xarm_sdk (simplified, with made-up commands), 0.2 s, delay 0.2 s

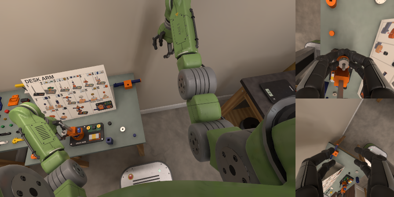R 653 -201 336, 14 9 -99, -84 -52 -16, 49, tips 19 -33 146, 18 32 147, -18 33 147, -18 -34 147. L 396 406 97, -1 1 -100, 99 15 -1, 0, tips 19 4 146, 18 -6 146, -18 -22 146, -18 18 146. Base. Camera 99 -13 856, 48 -9 -87, -19 -98 0
right.set_servo_cartesian([653.2, -200.8, 335.6, -170.5, 0.2, -57.9])
right.set_gripper_position(332)
right.move_thumb(18.7, -32.8, 146.4)
right.move_index(18.4, 32.4, 146.6)
right.move_middle(-18.4, 33.1, 146.9)
right.move_ring(-18.4, -33.6, 146.5)
left.set_servo_cartesian([395.9, 406.0, 97.4, -179.4, -0.7, 98.4])
left.set_gripper_position(0)
left.move_thumb(18.9, 4.5, 145.7)
left.move_index(18.4, -5.8, 145.9)
left.move_middle(-18.4, -21.8, 146.1)
left.move_ring(-18.4, 17.8, 145.9)
base.move(0.0, 0.0, 0.0)

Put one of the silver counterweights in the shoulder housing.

right.set_servo_cartesian([653.2, -200.6, 335.6, -170.5, 0.2, -57.9])
right.set_gripper_position(336)
right.move_index(18.4, 33.1, 146.5)
right.move_middle(-18.4, 33.4, 146.3)
right.move_ring(-18.4, -33.3, 146.5)
left.set_servo_cartesian([396.0, 406.3, 91.8, -179.5, -0.7, 98.4])
left.move_thumb(18.9, -9.3, 138.4)
left.move_index(18.4, 14.6, 134.4)
left.move_middle(-18.4, -1.6, 138.4)
left.move_ring(-18.4, -2.6, 137.4)
